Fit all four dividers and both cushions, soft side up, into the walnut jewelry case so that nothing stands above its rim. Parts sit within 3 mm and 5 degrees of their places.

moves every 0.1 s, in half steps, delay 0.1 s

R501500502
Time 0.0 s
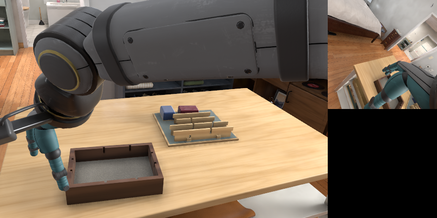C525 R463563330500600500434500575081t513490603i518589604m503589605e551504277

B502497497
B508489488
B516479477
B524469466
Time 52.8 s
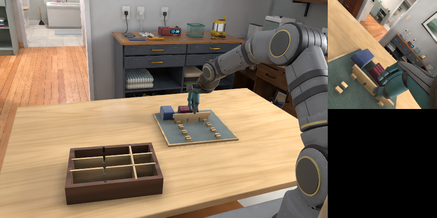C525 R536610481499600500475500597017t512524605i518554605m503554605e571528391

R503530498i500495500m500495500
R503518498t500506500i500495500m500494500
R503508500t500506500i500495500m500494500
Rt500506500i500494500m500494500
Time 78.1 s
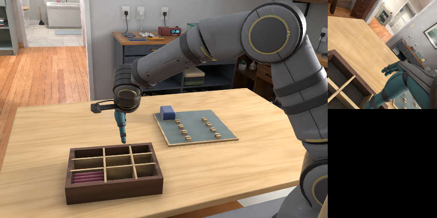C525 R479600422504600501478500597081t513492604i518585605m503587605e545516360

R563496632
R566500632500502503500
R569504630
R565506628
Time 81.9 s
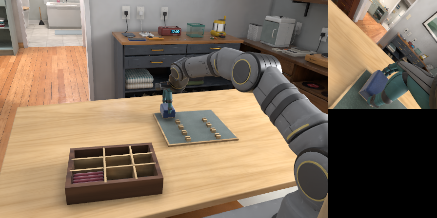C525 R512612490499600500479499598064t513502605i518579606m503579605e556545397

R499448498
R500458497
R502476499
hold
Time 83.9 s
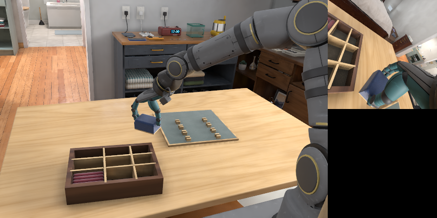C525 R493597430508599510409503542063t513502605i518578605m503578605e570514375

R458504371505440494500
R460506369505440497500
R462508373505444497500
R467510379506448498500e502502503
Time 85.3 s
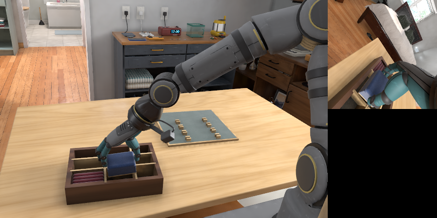C525 R481601387502597522403507478063t513502605i518578605m503578605e571512372

hold
R500502503500502500500
R500504503
R498508501
R498508501
R497508500
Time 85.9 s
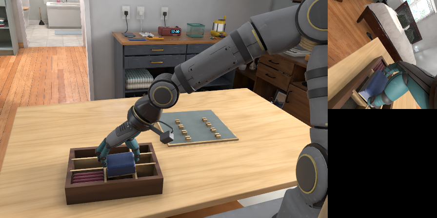C525 R480602387502597523403507478063t513502605i518578605m503578605e570513372

R496506501
R494504502t501512500m500496500
R494502502
R497502500
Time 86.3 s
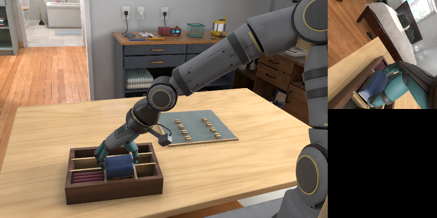C525 R479604387502597523403507478063t513502605i518578605m503578605e568513373

R502504496
R503504493
R501502492
R501502494497500500500
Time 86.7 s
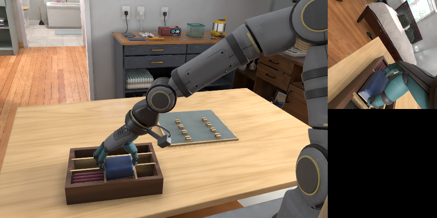C525 R479604386502597523403507478064t513502605i518577605m503578605e568513372

R502502499493500500500
R502504506484500501500
R502504510475500503500
R501506516471500503500
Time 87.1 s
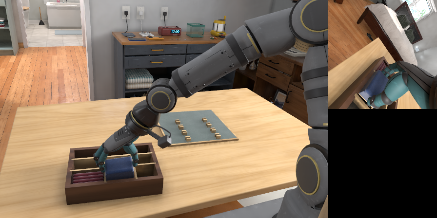C525 R479605386502598519403506478064t513501604i517577605m503578605e569514375

R503506518472500505500
R502504513481500504500
hold
hold
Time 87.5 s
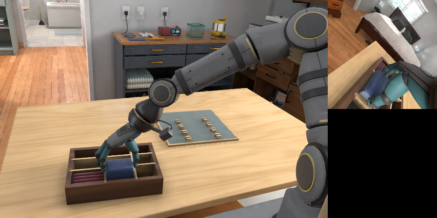C525 R480606388500600502403500478063t513502604i518577605m503578605e573522386

hold
hold
R501506502
R501514502
R501518502
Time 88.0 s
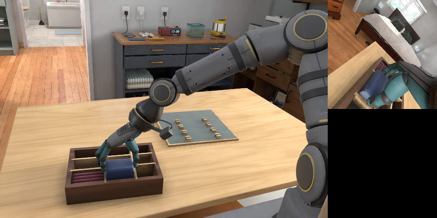C525 R479606388500600501403500478063t513502604i518577605m503578605e573523386

R501514502t501509501i499495501m500497500
Rt500503500i500498500m500499500
R502500499t500499500i500501500m500501500
R502496499t500499500i500501500
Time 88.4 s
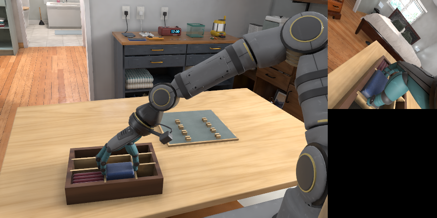C525 R479609388500600501403500477064t514501605i518578605m503578605e573523387

R500492500t500498500i500502500m500502500
R500482500t500498500i500502500m500503500
R500470500t500496500i500504500m500505500
R500452497m500503500
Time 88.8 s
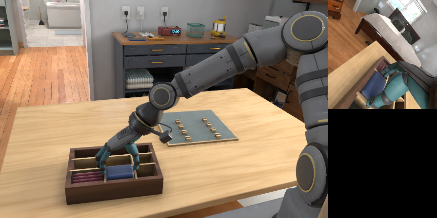C525 R479608388500600501403500478069t513499604i518580605m503580605e573523387

R498438494497500500500t499498500
R498424487
R499418478
R509420471497500500500
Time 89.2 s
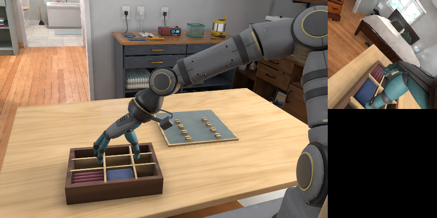C525 R479598387500600501403500478075t513496604i518584605m503583606e576520383

R517428466
R523444469
R519460475497500500500
R512478486
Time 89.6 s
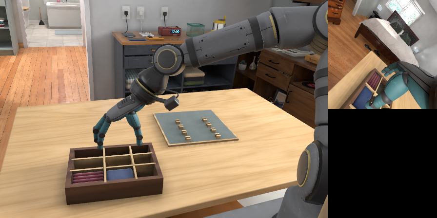C525 R481584381500600500403500478075t513496604i518584605m503583606e581515377

hold
hold
hold
hold
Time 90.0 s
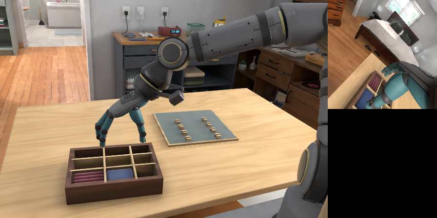C525 R483582379500600499403500478075t513496604i518584605m503583606e582514375

hold
hold
hold
hold
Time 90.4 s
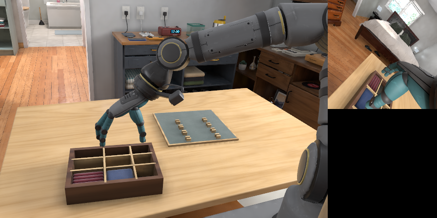C525 R483582379500600499403500478075t513496604i518584605m503583606e582514375

hold
hold
hold
hold
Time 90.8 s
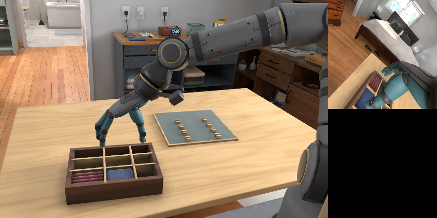C525 R483582379500600499403500478075t513496604i518584605m503583606e582514375

done
